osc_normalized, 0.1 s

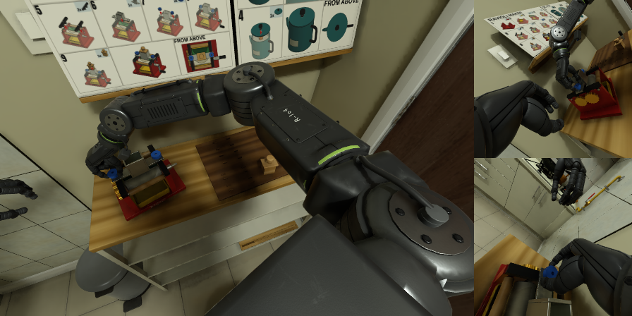R 591 20 141, 1 -1 -100, 40 92 0, 12, tips 14 21 105, 14 55 105, 6 37 61, -8 34 55, -18 33 49. L 568 185 199, 23 -39 -89, -45 77 -46, 20, tips 12 -23 104, 18 -56 105, 3 -55 105, -10 -56 102, -23 -58 92. Base. Head -38 50. Camera 115 -46 607, 51 -40 -76, -62 -79 0

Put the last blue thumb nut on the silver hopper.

[0.000, 0.000, 0.000, 0.000, 0.000, 0.000, 0.54, 0.000, -0.014, 0.005, -0.004, 0.016, 0.000, 0.000, 0.000, 0.000, 0.000, 0.000, 0.000, 0.000, 0.000, 0.000, 0.000, 0.000, 0.000, 0.000, 0.000, 0.000, 0.50, 0.000, 0.000, 0.000, 0.000, 0.000, 0.000, 0.000, 0.000, 0.000, 0.000, 0.000, 0.000, 0.000, 0.000, 0.000, 0.000, 0.000, 0.000, 0.000, 0.000]
